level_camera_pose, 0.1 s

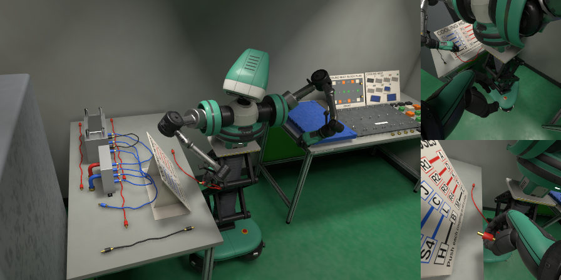R 57 1101 1229, -33 94 8, 6 -6 100, 14, tips 15 31 124, 24 59 126, 6 60 125, -11 43 56, -22 42 51. L 595 951 1419, 7 92 40, 100 -9 1, 29, tips 15 -25 124, 24 -69 125, 7 -68 125, -10 -40 66, -21 -39 60. Base. Camera 2093, 4 56 83, 100 -8 0
R514775557467594508506494600014t500500500i500500500m500500500r500500500l500500500 L649738605507592540600491501029t500500500i500500500m500500500r500500500l500500500 B500500500

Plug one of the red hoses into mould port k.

R514775561468594512520494598000t501513497i498492497m500494497l501499500 Lm500499500l500499499
